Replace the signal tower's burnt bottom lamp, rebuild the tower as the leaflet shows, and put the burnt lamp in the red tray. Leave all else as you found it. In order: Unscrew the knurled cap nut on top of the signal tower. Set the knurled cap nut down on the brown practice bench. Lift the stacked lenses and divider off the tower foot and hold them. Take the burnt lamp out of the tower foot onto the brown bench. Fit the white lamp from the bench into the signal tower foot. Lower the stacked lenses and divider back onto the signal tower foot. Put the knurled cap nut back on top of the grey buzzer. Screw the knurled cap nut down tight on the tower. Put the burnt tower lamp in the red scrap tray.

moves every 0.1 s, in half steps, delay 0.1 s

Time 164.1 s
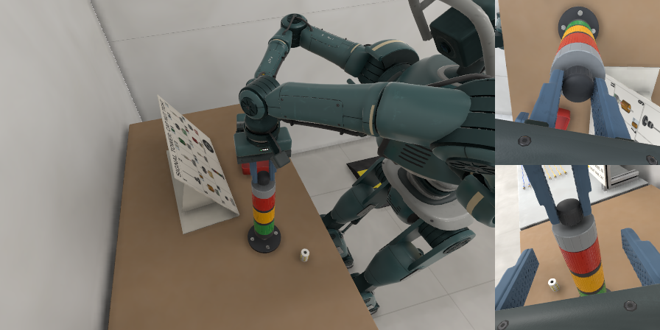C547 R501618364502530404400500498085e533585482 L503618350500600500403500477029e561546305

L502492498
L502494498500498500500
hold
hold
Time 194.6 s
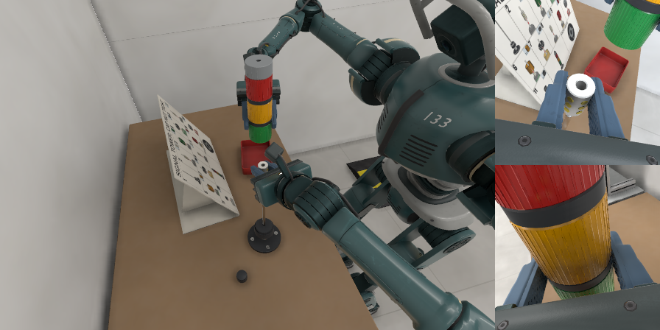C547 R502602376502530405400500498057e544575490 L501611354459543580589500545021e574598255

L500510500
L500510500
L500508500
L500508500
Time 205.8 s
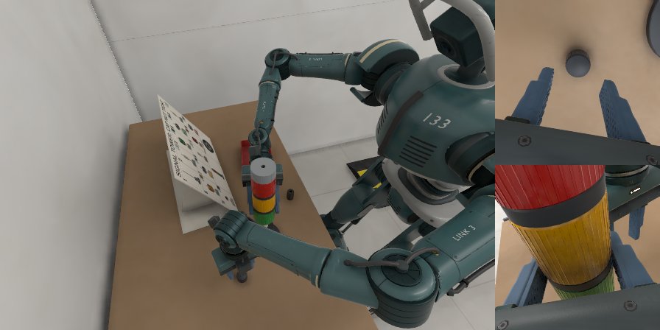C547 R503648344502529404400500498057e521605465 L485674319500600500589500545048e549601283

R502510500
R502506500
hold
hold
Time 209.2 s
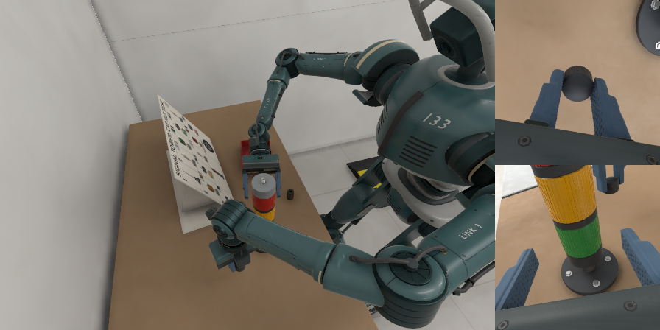C547 R503657367502530405400499498085e531612480 L485663320500600500589500545029e549598282

R499480557e529470535 L500394500
R497486542e524488524 L500394500
R500492526e516494515 L498394500
L498392502
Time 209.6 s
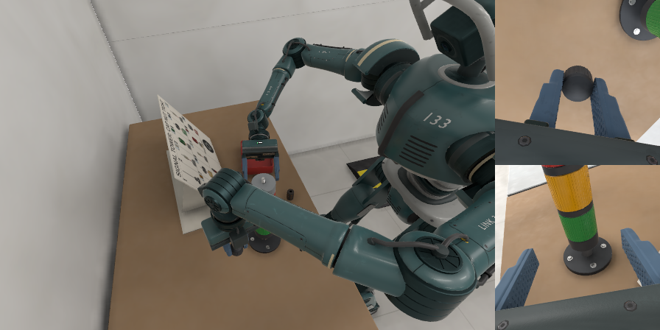C547 R502654378502530405400499498085e538607488 L485643320500600500589500545029e550586281

L502394502500494498500
L501396504500486500500
L504406511500470500500
L509428518500450500500
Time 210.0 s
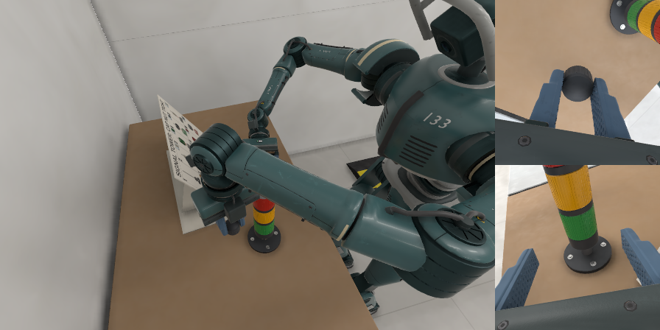C547 R502653379502530405400500498085e539606489 L486616320500600500585500552029e551576285

L513456520500438500500
L513482520500434500500e505478507
L512496522498432500500e505482507
L512500522498434500500e503488505
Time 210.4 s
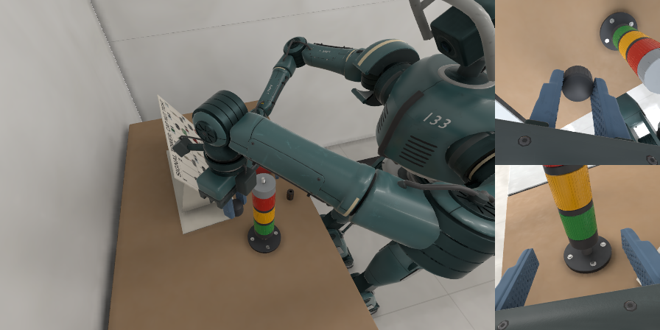C547 R502653379502530405400500498085e539606489 L488608325500600500552500585029e552569288

L512500522500434500500e504490503
L513500520500432500500
L512500522500432500500
L512500522500434500500
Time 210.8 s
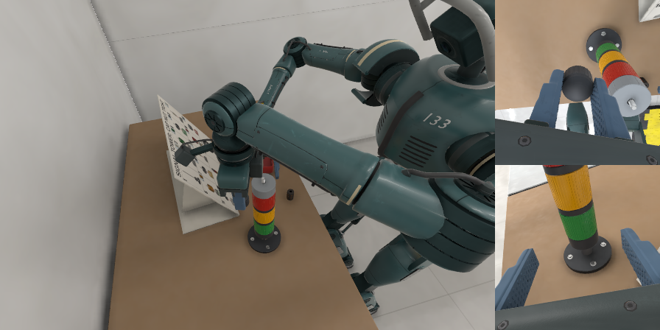C547 R502653379502530405400500498085e539606489 L491608330500600500504500600029e553567289

L512500522500434500500
L512498522500434500500
L512498522500434500500
L512500522500434500500
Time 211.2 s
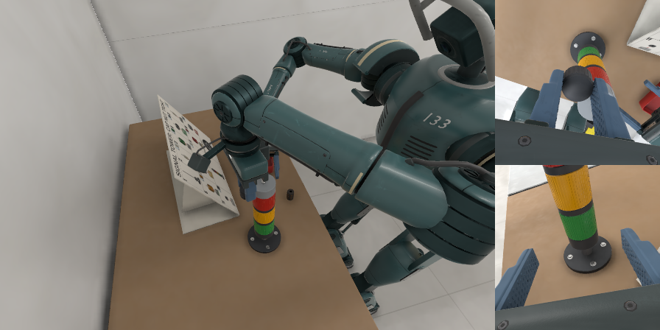C547 R502653379502530405400500498085e539606489 L494608334500600500461500592029e554564290

L513500520500432500500
L513500520500432500500
L512500522500434500500e506480511
L512500522500434498500
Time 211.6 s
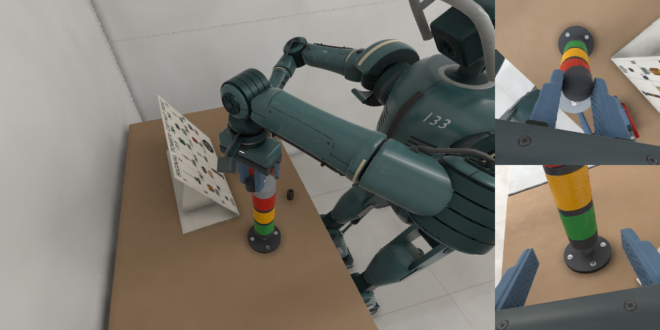C547 R502653379502530405400500498085e539606489 L497608339500600500417499556029e555561291

L512498522500434500500
L512498522500432500500
L514500523500432500500
L512500522500434500500
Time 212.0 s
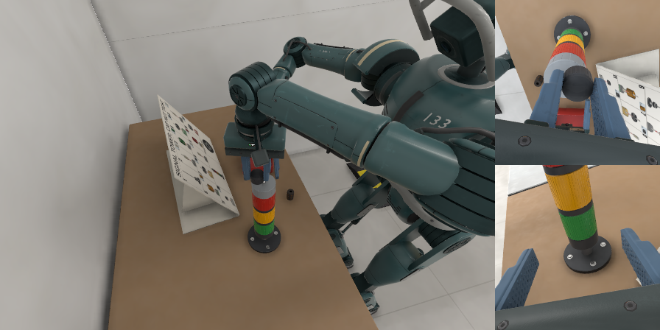C547 R502653379502530405400500498085e539606489 L500608344500600500400500508029e556557294

L513500520500436498500
L511498520500440498500
L509506516500452500500
L507518509498470500500
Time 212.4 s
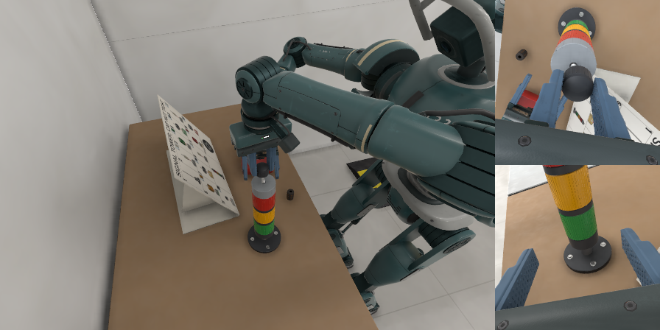C547 R502653379502530405400500498085e539606489 L502608349500600500407500462029e557554297

L503518505500484500500
L502510502
hold
L500500500500500500500
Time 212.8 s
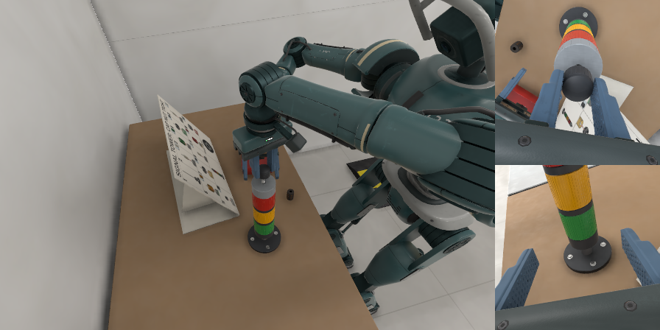C547 R502653379502530405400500498085e539606489 L503611350500600500412500453029e557554297

hold
L500502500
L498506500
L498510500
L498512502
L500512500
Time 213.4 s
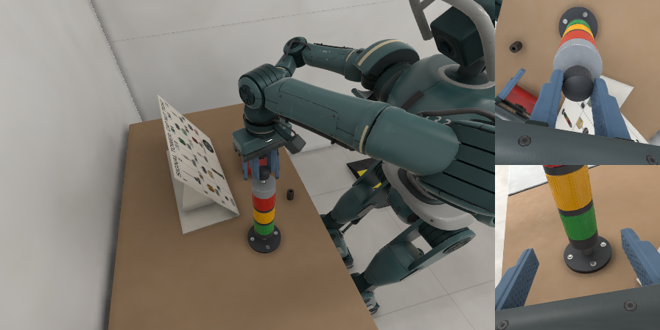C547 R502653379502530405400500498085e539606489 L503613350500600500412500452029e557554297

L500510500
L500510500
L500510500
L500512500
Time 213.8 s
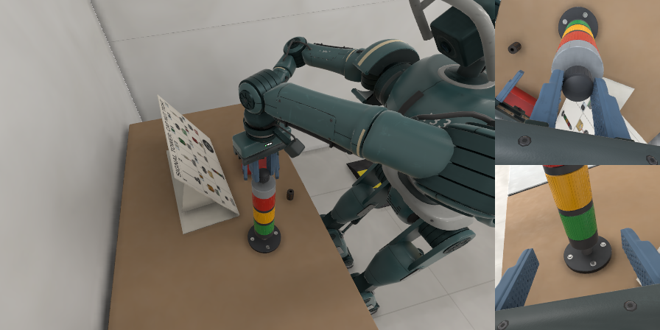C547 R502653379502530405400500498085e539606489 L503615350500600500412500453029e556555297

L500512500
L500508500
hold
hold
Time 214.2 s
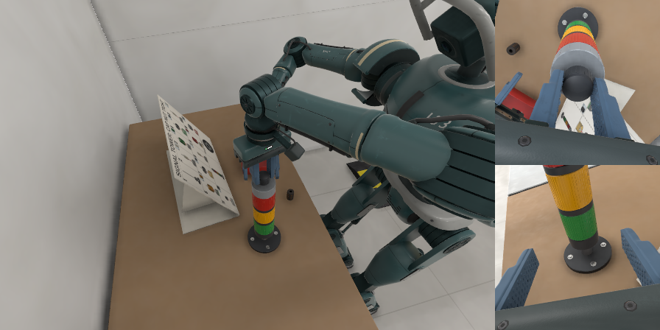C547 R503653379502530405400499498085e539606489 L503617350500600500412500452029e556555297

L500504500500544500500
L500504500500588500500
L500504500500604500500
L500504500500604500500
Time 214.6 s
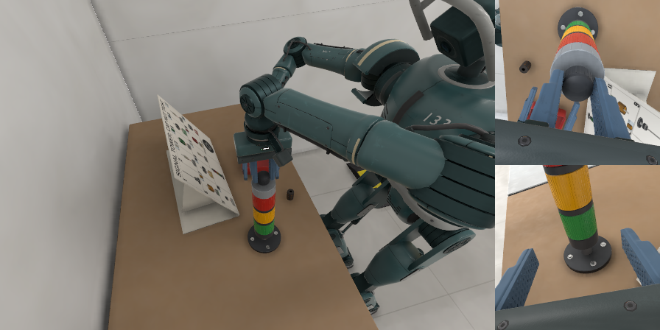C547 R502653379502530405400500498085e539606489 L503617350500600500400500492029e555558296

L500504500500606500500
L500504500502606500500e493516493
L500504500502606500500
L500504500500606500500
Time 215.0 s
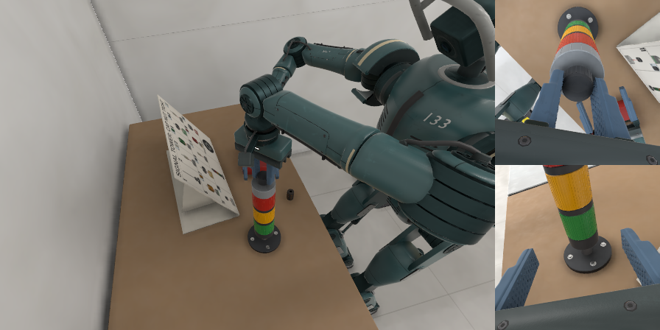C547 R503653379502530405400500498085e539606489 L503617350500600500424500565029e553562294

L500504500500606500500
L500504500502606500500
L500504500502606498500
L500504500502606500500
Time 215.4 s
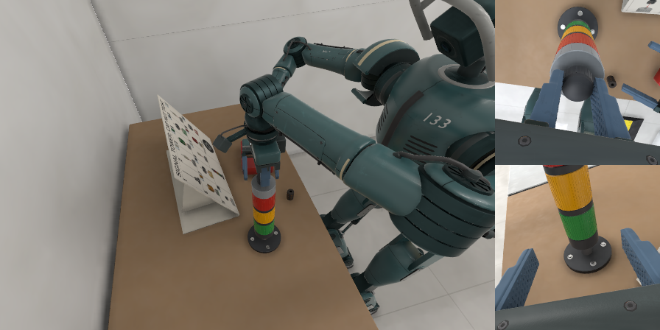C547 R502653379502530405400500498085e539606489 L503617350500600500493500600029e552566292

L500504500502606500500
L500504500502606498500
L500504500500606498500
L500506500502606498500
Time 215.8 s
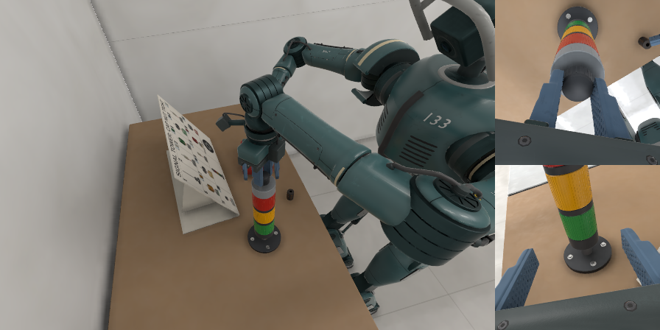C547 R503653379502530405400500498085e539606489 L503617350500600500566500575029e550570292

L500504500502606498500
L500504500500606498500e496510501
L500504500500606498500
L500506500500606498500
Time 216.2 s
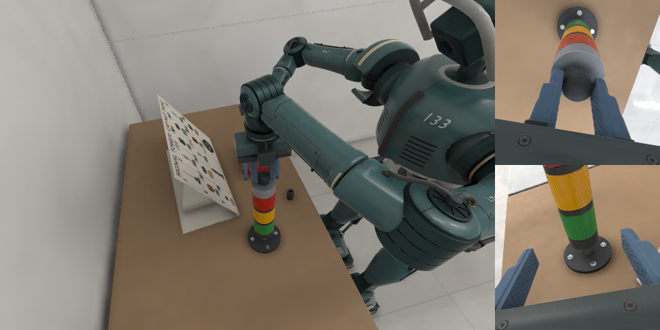C547 R503653379502530405400500498085e539606489 L503617350499600500600501505029e549573291

L500506500500606498500
L500506500500606498500
L500506500500606498500
L500506500500606498500
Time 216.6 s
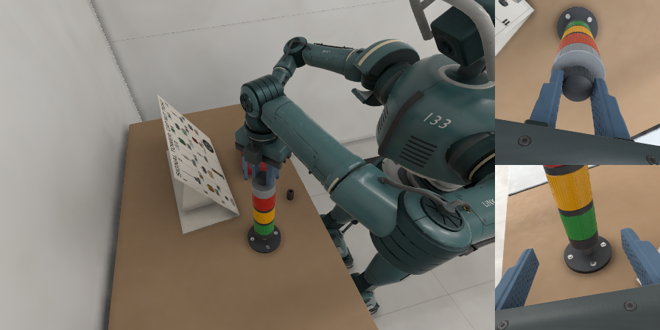C547 R503653379502530405400500498085e539606489 L503617350499600500574500432029e548576291

L500506500500606498500
L500506500500606498500
L500506500500606498500
L500506500500606498500
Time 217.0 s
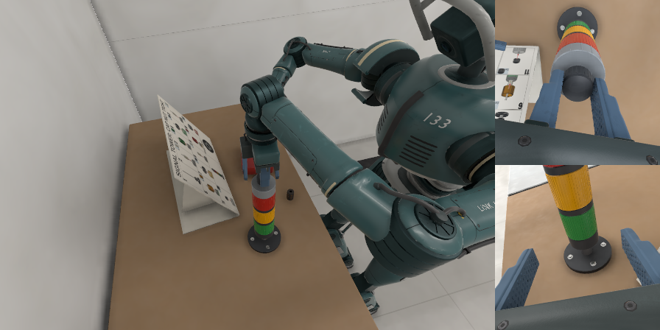C547 R503653379502530405400500498085e539606489 L503617350499600500504500400029e547579291

L500506500500606498500
L500506500500598498500e498504502
L500506500500562498500
L500506500500524498500
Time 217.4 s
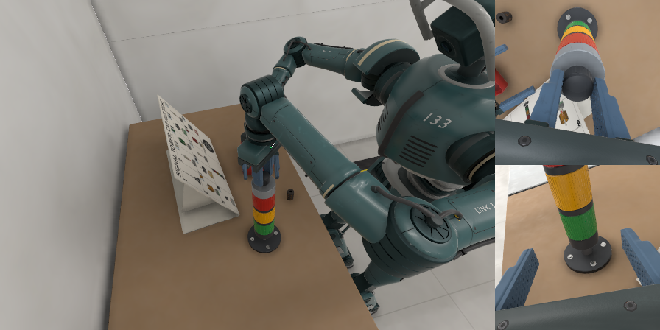C547 R503653379502530405400500498085e539606489 L503617350499600500436500423029e547580291

hold
hold
L500500500500500500500
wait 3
L500500500500500500512
L500502500
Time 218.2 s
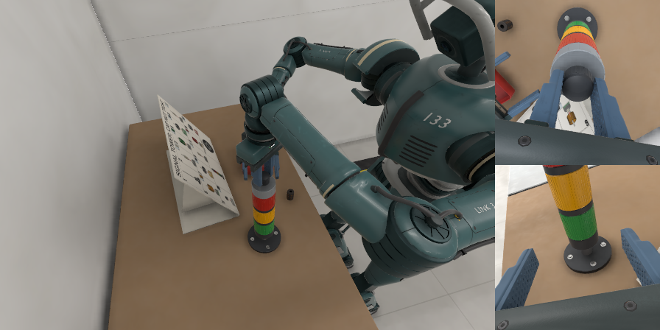C547 R502653379502530405400500498085e539606489 L503617350499600500433499426029e547580291

L500504500
L502506500
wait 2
L500500500500498498500
L500498500500466498500
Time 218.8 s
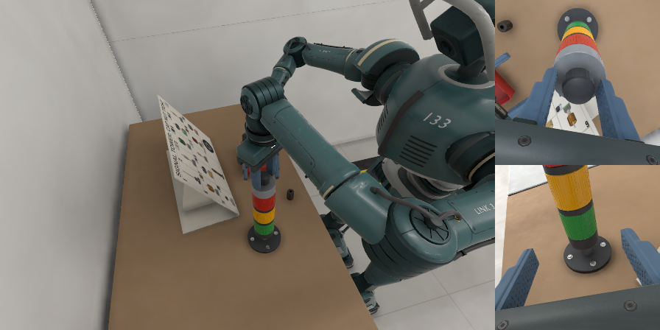C547 R502653379502530405400500498085e539606489 L503618350499600500433500426041e547581291

L498500500500424500500
L500500500498400502500
L500500500498396500500
L500498500500396500500
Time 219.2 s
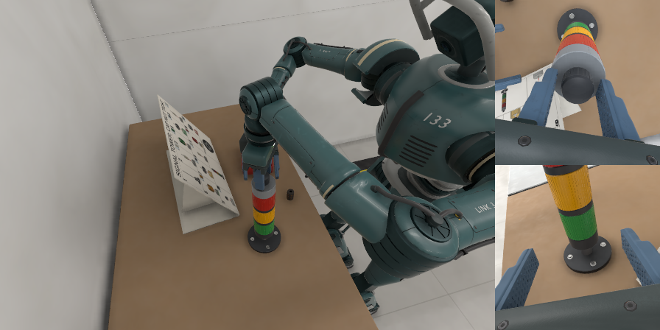C547 R502653379502530405400500498085e539606489 L503618350500600500475500403041e547580291

L500500500500396500500
L500500500500396500500
L500500500500396500500
L500500500498396500500e506482499
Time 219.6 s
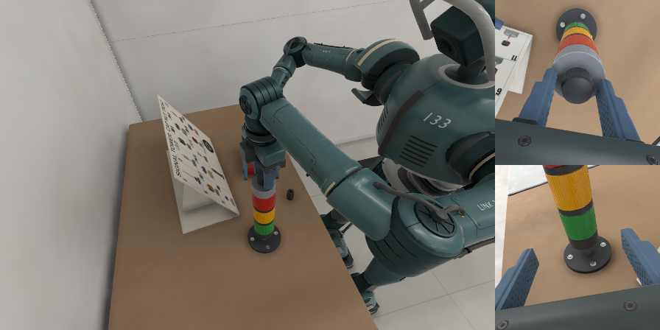C547 R502653379502530405400500498085e539606489 L503618350500600500551500414041e548578291

L500500500498396500500
L500500500500396502500
L500500500500396502500
L500500500500396500500
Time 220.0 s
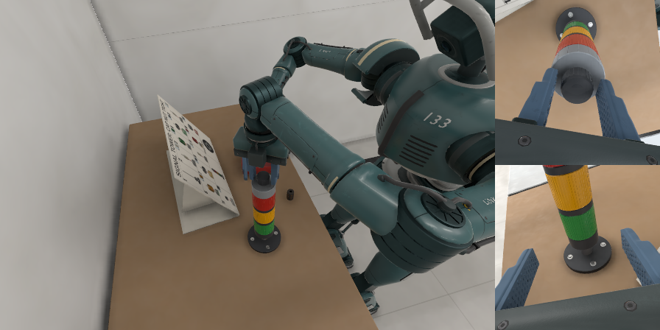C547 R502653379502530405400500498085e539606489 L503618350500600500594500466041e549575291

L500500502500396500500
L500500500500396500500
L500500500500396500500
L500498500500396500500e508478503
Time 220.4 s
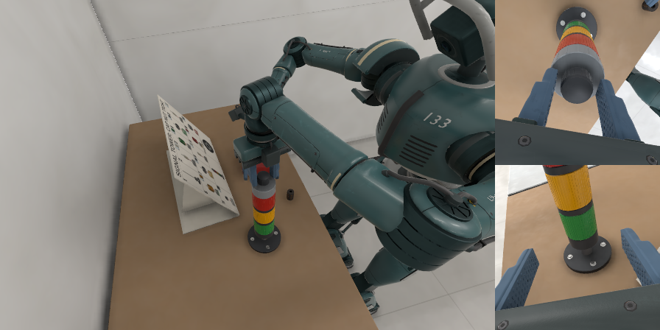C547 R502653379502530405400500498085e539606489 L503618350500600500586500552041e549573291

L500500500498396500500
L500500500498396500500
L500500500500396500500
L500500500500396500500
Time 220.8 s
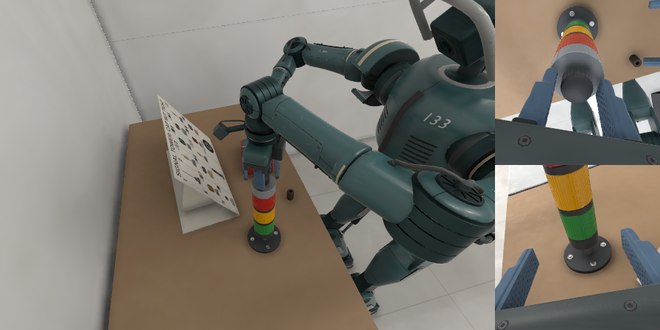C547 R502653379502530405400500498085e539606489 L503618350500600500523500597041e551568292

L500498500500396500500
L500498500500396500500
L500500500498396500500
L500500500498396500500e509474510
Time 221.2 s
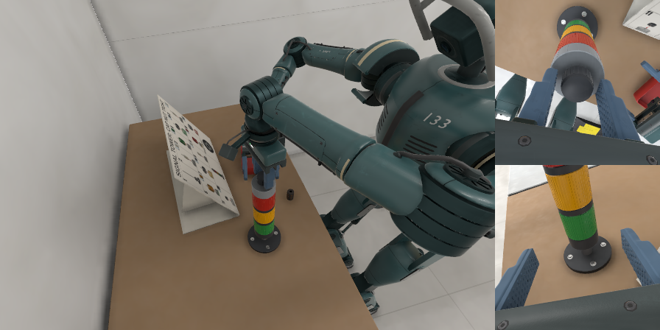C547 R502653379502530405400500498085e539606489 L503618350500600500447500585041e552565292

L500500500500396500500
L502500500500396500500
L500500500500396500500
L500500502500396500500
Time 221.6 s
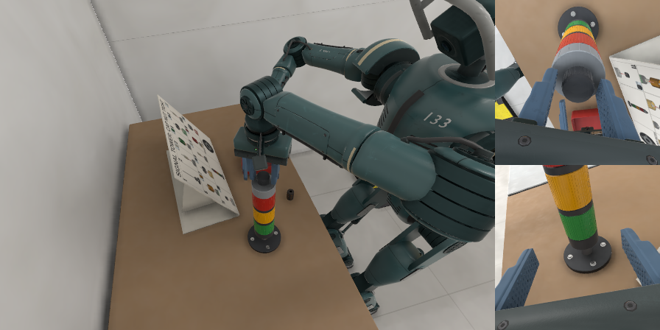C547 R502653379502530405400500498085e539606489 L503618350500600500402500522041e554560294

L500500500498400500500
L500500500500432500500
L500498500500472500500
hold
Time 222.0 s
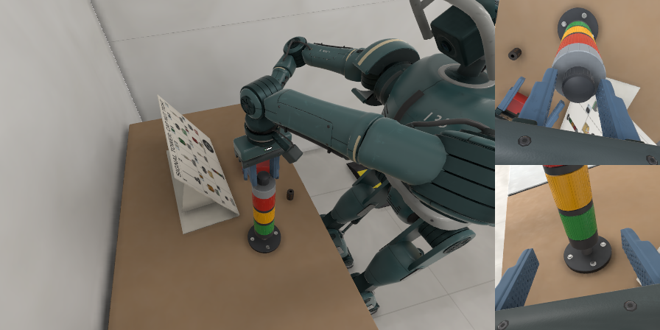C547 R502653379502530405400500498085e539606489 L503618350500600500410500456041e555556296

hold
L500500500500502500478
hold
hold
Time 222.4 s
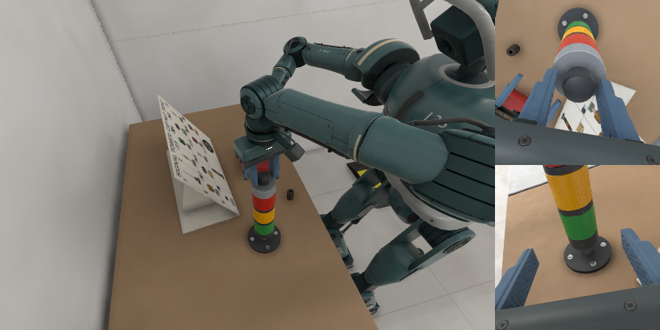C547 R502653379502530405400500498085e539606489 L503617350500600500412500453036e555556296

hold
L500500500500502500500
L502502500500536500500
L502502500500578500500
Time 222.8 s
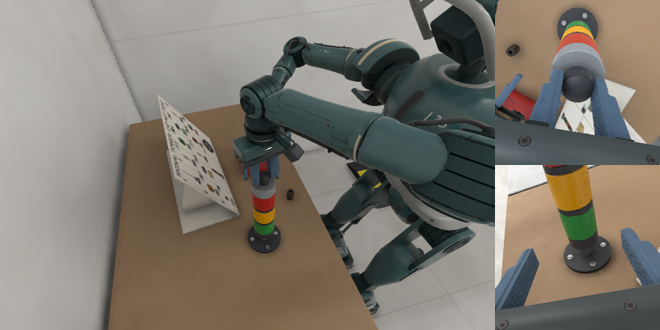C547 R502653379502530405400500498085e539606489 L503618350500600500411500454029e555556296

L502502500500598498500
L500502500502604498500
L500502500502606500500
L500502500500606500500
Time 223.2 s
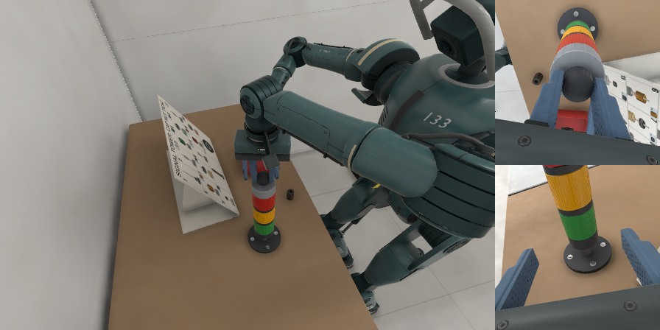C547 R502653379502530405400500498085e539606489 L503617350500600500402500519029e554560294

L500502500500606498500
L500502500502604498500e495516495
L500502500502604500500
L500502500500604500500
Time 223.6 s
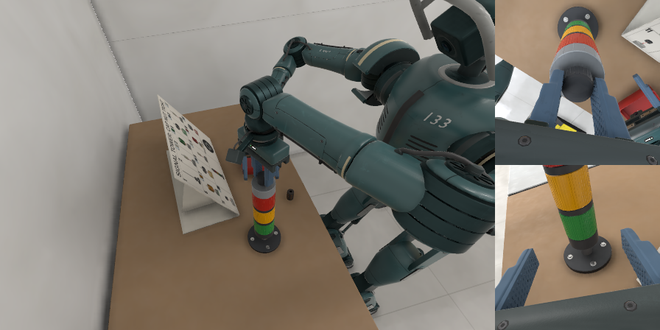C547 R502653379502530405400500498085e539606489 L503617350500600500446500584029e552565293

L500502500500604500500
L500502500502604500500
L500502500502604498500
L500502500502604498500
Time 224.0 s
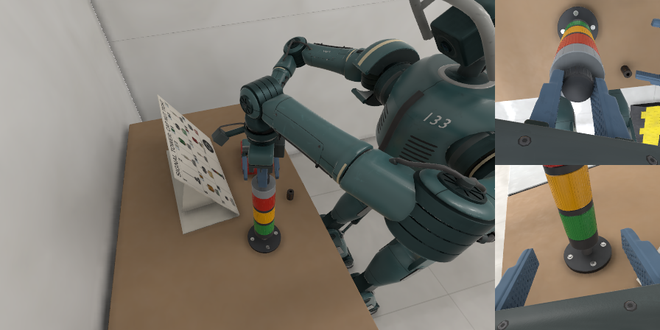C547 R502653379502530405400500498085e539606489 L503618350500600500521500598029e551569292

L500502500502604500500
L500502500502604500500
L500502500502606498500
L500502500502604498500
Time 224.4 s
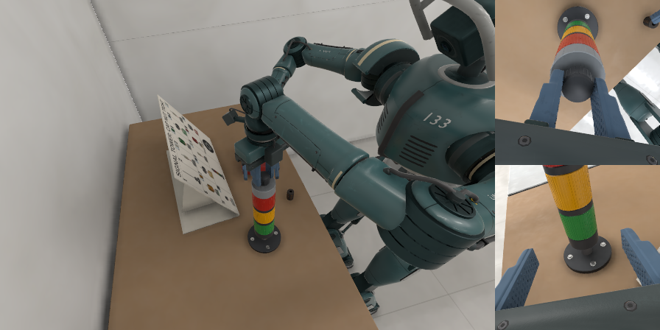C547 R502653379502530405400500498085e539606489 L503618350500600500585501553029e549572291

L502502500502604498500
L502502500500604498500e498508500
L502502500500604498500
L502502500500604498500
